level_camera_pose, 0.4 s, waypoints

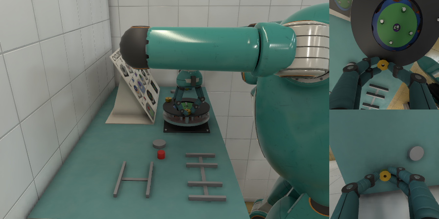R 117 433 1314, -5 100 0, -99 -5 10, 16, tips 0 -17 145, 12 16 146, -12 17 146. L 82 363 839, 0 100 -1, 97 1 26, 13, tips 0 15 144, 12 -18 146, -12 -12 145. Base. Camera 452, 0 39 92, 100 0 0
R529608578495600500401495510016t500500500i500500500m500500500 L520591460500600499597501526013t500500500i500500500m500500500 B500500500

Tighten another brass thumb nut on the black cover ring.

R529608579496600500401496510001t500512495i500493498m500488496 L520590460500600500579500439000t500475487i500525489m500516493
